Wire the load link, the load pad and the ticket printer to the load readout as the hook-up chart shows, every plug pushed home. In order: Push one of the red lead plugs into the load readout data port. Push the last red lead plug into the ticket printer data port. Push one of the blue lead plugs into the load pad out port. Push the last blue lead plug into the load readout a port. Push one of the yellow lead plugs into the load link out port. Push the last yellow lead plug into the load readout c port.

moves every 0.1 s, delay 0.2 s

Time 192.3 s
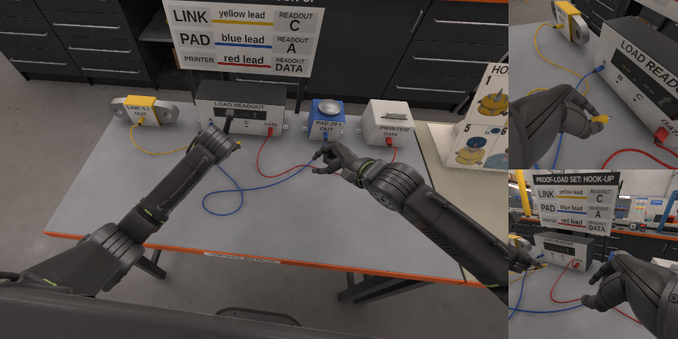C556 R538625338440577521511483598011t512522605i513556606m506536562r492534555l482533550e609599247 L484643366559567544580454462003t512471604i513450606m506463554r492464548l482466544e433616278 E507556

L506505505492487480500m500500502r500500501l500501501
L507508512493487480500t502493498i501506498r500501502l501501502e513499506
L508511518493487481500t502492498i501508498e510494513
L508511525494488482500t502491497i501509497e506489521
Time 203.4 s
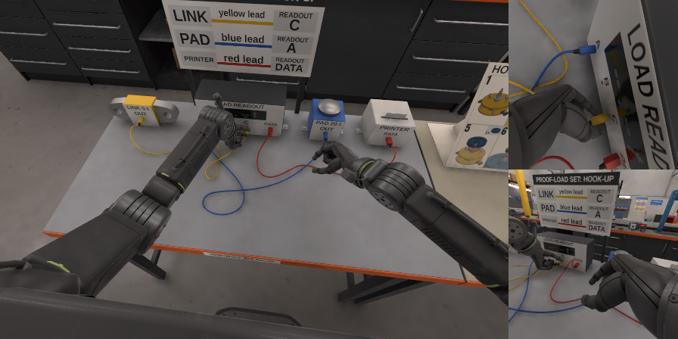C556 R538625338440577521511483598011t512522605i513556606m506536562r492534555l482533550e609599247 L491649387571545554557418494010t512476604i513444606m506464558r492465551l482467546e445608291 E507556

Lr500500502
Lm500500502
Lm500500502
L500500498r500499501
L501501498m500499501
hold
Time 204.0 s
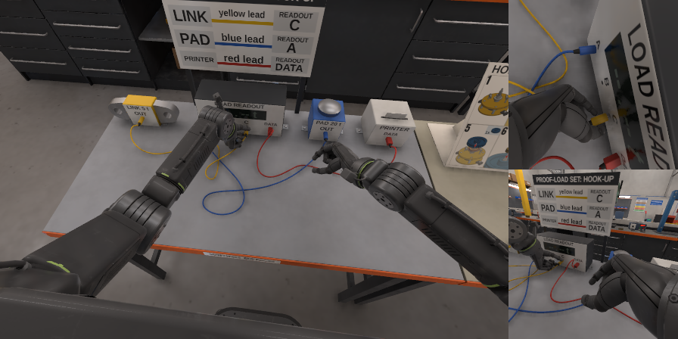C556 R538625338440577521511483598011t512522605i513556606m506536562r492534555l482533550e609599247 L491649387571545554557418494010t512477604i513444606m505464562r492467554l482467550e445608291 E507556

hold
hold
hold
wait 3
Lt500496500i500506500
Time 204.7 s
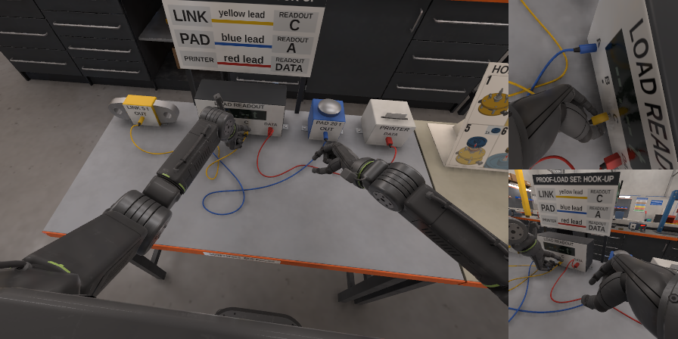C556 R538625338440577521511483598011t512522605i513556606m506536562r492534555l482533550e609599247 L491649386571545554557418494011t512477604i513444606m505463562r492466555l482467550e445608291 E507556

L499499499
Lt500496500i500506500
Lt500496500i500502499
Lt500496500
Lt500496499i501508498
Lt501489496i502515495m500500498r500500498l500500499
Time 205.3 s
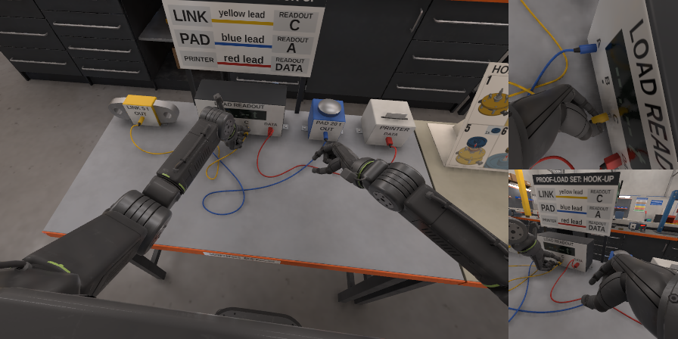C556 R538625338440577521511483598011t512522605i513556606m506536562r492534555l482533550e609599247 L491649386571545554557418494005t512473605i513449606m505463562r492466555l482467550e445608291 E507556

Lt502482492i504522491m500500497l500500498
Lt502480492i504523490r500500497l501500498
L499498499m500500497l501500498
L499498500r499500498l501500498
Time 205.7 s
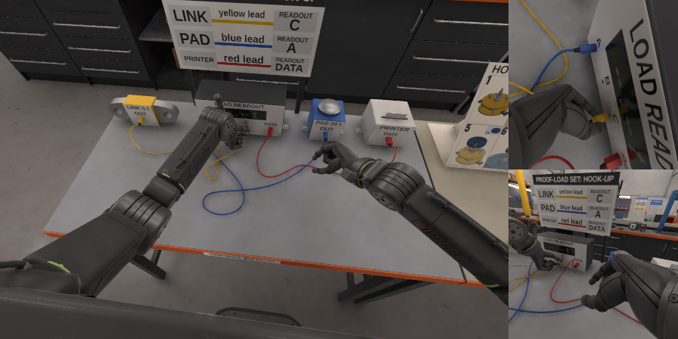C556 R538625338440577521511483598011t512522605i513556606m506536562r492534555l482533550e609599247 L491649386571546554557418494002t513471604i513451605m505463560r492466553l482467548e445608291 E507556

L499497502m500500497r499500498l500500498
L499497504r500500498l500500498
L499497505
L500497506m500500498r500499498l500500498
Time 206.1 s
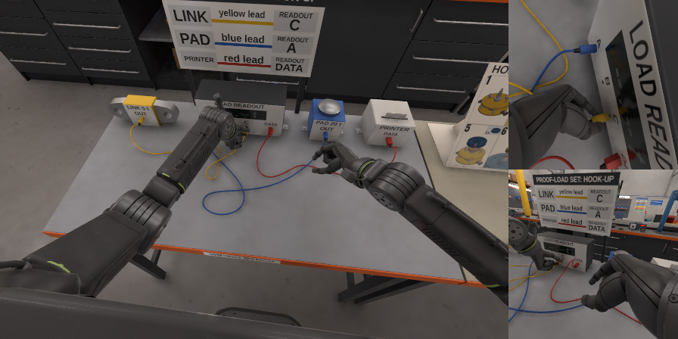C556 R538625338440577521511483598011t512522605i513556606m506536562r492534555l482533550e609599247 L491649387571546554557418494002t513471604i514451606m505463557r492466551l483467546e445608291 E507556

L501497507
L501497508
L501498508m500500498r500499498l500499499
L501498508
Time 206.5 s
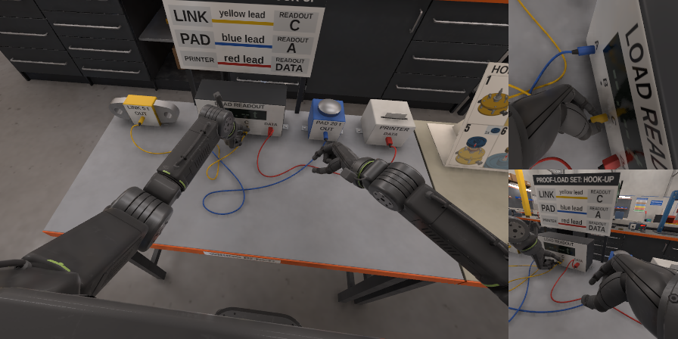C556 R538625338440577521511482598011t512522605i513556606m506536562r492534555l482533550e609599248 L491649388571546554557418494002t510471604i514451606m505463555r492465549l482467544e446607293 E507556

hold
L501497504
hold
hold
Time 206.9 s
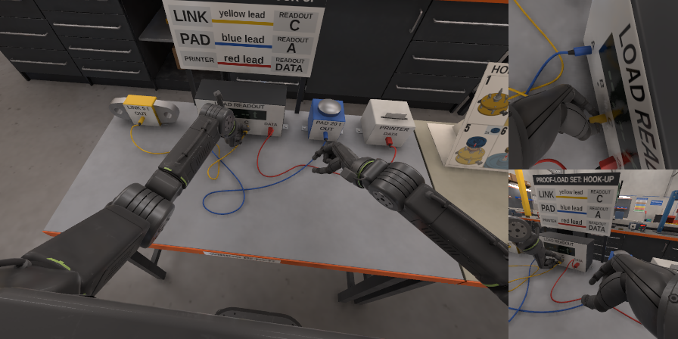C556 R538625338440577521511482598011t512522605i513556606m506536562r492534555l482533550e609599248 L491649389571546554557418494002t509471603i514451606m505463553r492464547l482466543e447606294 E507556

L500498501t506483494i503522491m500499499r500499499l500499500
L500498498t506485495i503520492
L499499496i502519493
L499500495t505486496i504518493
Lt504487496i501517493
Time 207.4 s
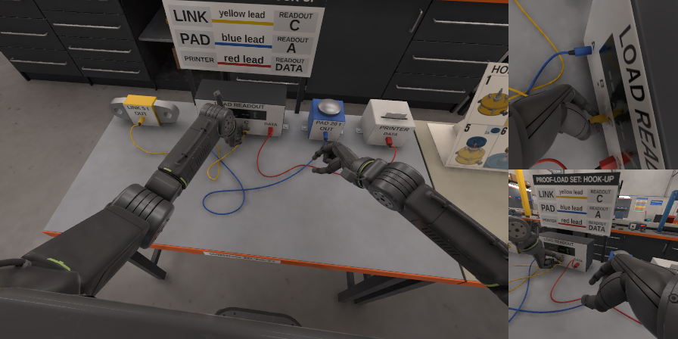C556 R538625338440577521511483598011t512522605i513556606m506536562r492534555l482533550e609599248 L491649389571546554557418494002t510471604i513451606m505462552r492464547l482465543e447606294 E507556

Li494515494
hold
Lt503487496
hold
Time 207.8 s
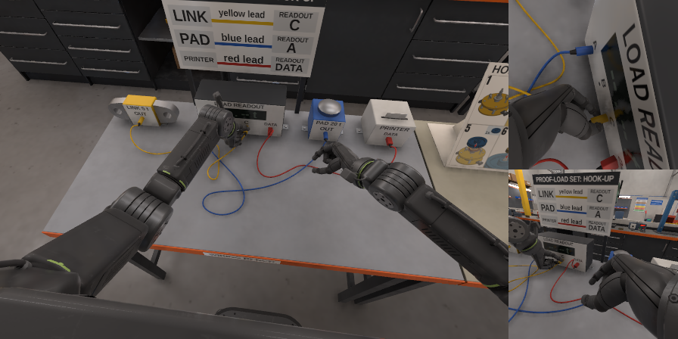C556 R538625338440577521511483598011t512522605i513556606m506536562r492534555l482533550e609599247 L491649388571545554557418494003t511472604i515451606m505462552r492464547l482465543e446607292 E507556

hold
Lt503488497i501514495m500500501r500500501
L499500499t502495498i500505497m500501504r500502504l501501503
Lt502502500i499496499m500501506r500502506l501502506
L499499499t502505500i499493499m500502507r500502507l500501504
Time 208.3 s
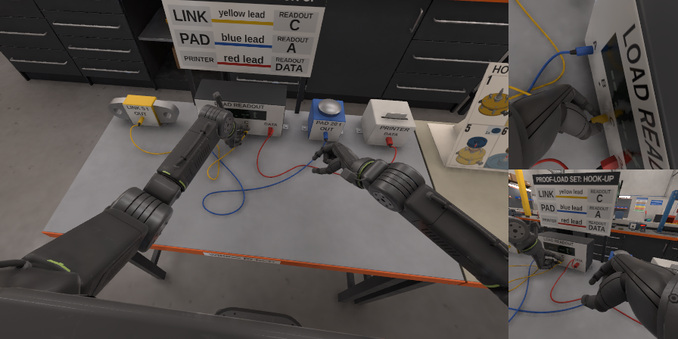C556 R538625338440577521511483598011t512522605i513556606m506536562r492534555l482533550e609599247 L491649388571545554557418494004t511473605i515451606m505462553r492464547l482465543e446607292 E507556

L497498498i498493500m500501506
L495497496m500501503r500501504l500500501
L492495493t500501500i499498500m500500502r499500503l501501502
L488492489m500499501r500500501
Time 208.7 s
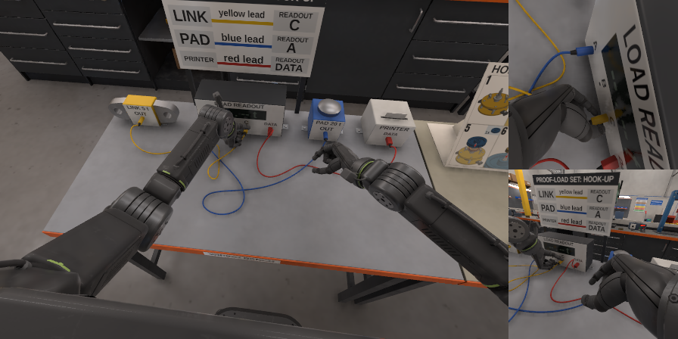C556 R538625338440577521511483598011t512522605i513556606m506536562r492534555l482533550e609599247 L490649388571545554557418494010t513477605i514445605m505464560r492466554l482467548e446607293 E507556

L485488486501501500500l500500501
L482484483503503501500i500501500e475507488
L481479480506508504500
L481474477508512507500
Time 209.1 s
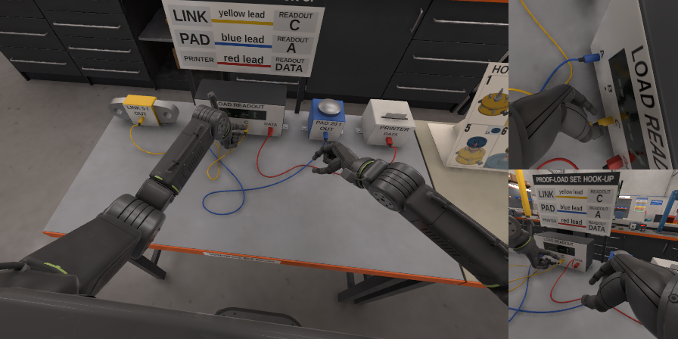C556 R538625338440577521511483598011t512522605i513556606m506536562r492534555l482533550e609599247 L487646385571545554557418493012t513478605i513443605m505463562r492467556l482467550e442609290 E507556

L484469473510516508500
L486466471512518509500
L489463469513519510500
L491462468513519510500
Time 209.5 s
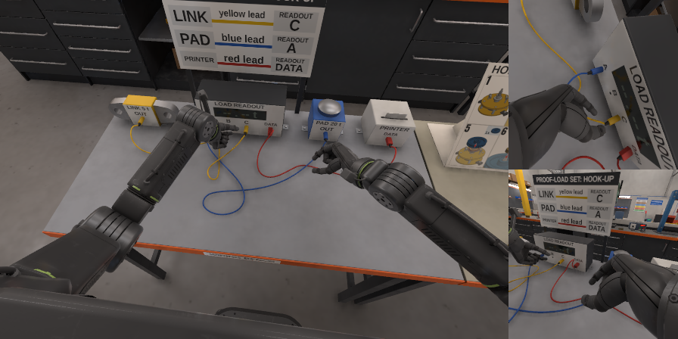C556 R538625338440577521511483598011t512522605i513556606m506536562r492534555l482533550e609599247 L481638377574546549561424479012t513478605i513444605m505463562r492467556l482467550e432611284 E507556

L494463467512517509500
L496466468510515507500e469493488
L497472472508512506500e474492491
L497479478505509504500e476490496
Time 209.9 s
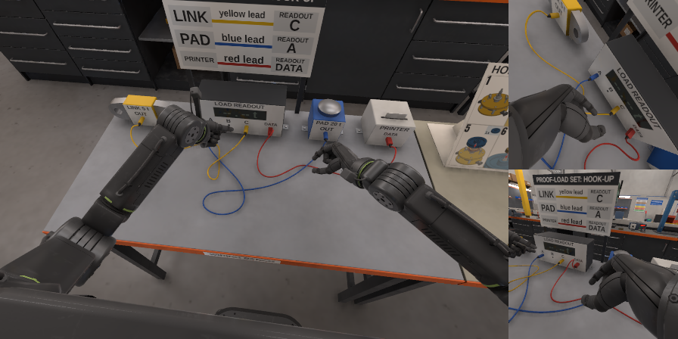C556 R538625338440577521511483598011t512522605i513556606m506536562r492534555l482533550e609599247 L478627367577548541563435457012t513478605i513444605m505463562r492467556l482467550e421611279 E507556

L498487486503505502500e481490500
Le486490503
hold
L499499498
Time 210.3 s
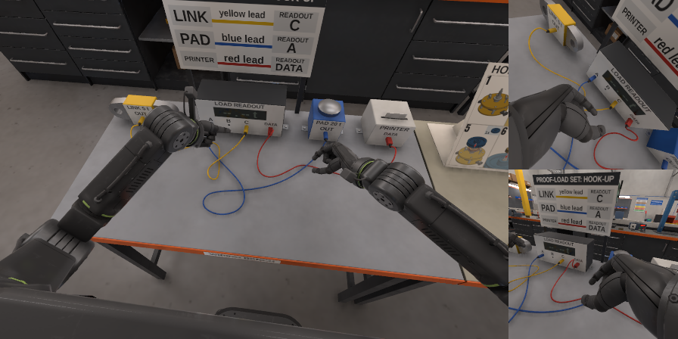C556 R538625338440577521511483598011t512522605i513556606m506536562r492534555l482533550e609599248 L478620361579549537562441448012t513478605i513444605m505463562r492467556l482467550e413608277 E507556

hold
hold
hold
hold
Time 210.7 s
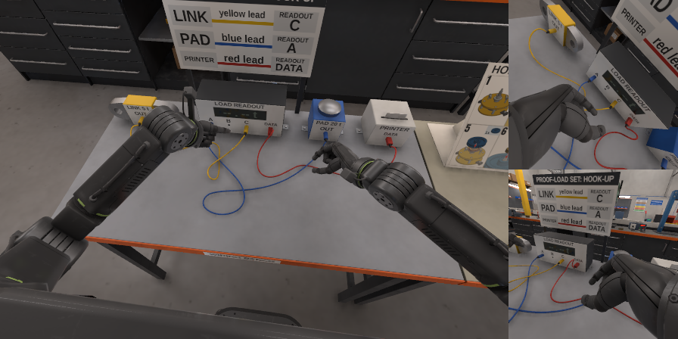C556 R538625338440577521511483598011t512522605i513556606m506536562r492534555l482533550e609599247 L478620360579549537561441447012t513478605i513444605m505463562r492467556l482467550e411607277 E507556

hold
hold
hold
hold
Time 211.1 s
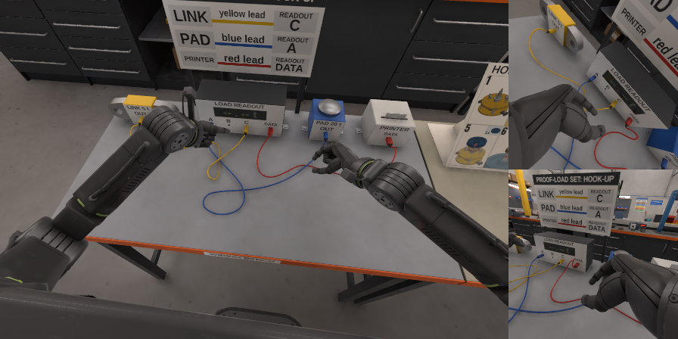C556 R538625338440577521511483598011t512522605i513556606m506536562r492534555l482533550e609599247 L478620360579549537561441447012t513478605i513444605m505463562r492467556l482467550e410607277 E507556

hold
hold
hold
hold
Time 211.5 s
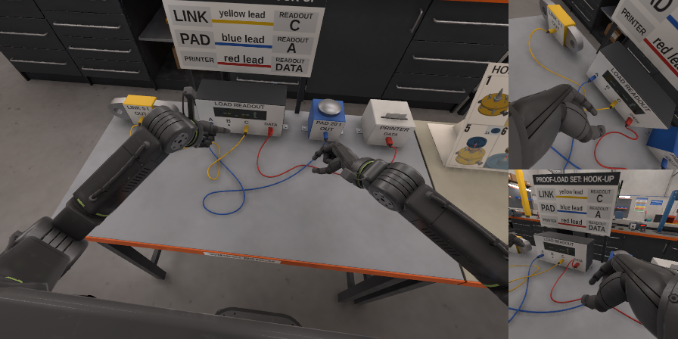C556 R538625338440577521511483598011t512522605i513556606m506536562r492534555l482533550e609599247 L478620360579549537561441447012t513478605i513444605m505463562r492467556l482467550e410607277 E507556

done
